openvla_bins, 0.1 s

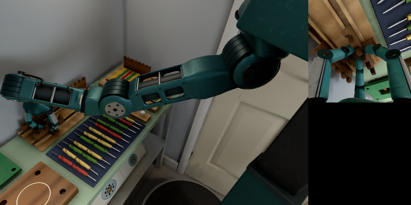R -386 81 758, -11 73 68, -1 68 -73, 26, tips 0 -22 153, 19 11 152, -18 11 152. Base. Camera 653, 10 -73 -67

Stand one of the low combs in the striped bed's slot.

128 128 128 128 128 128 29 128 128 128 128 128 128 128 128 128 128 128 128
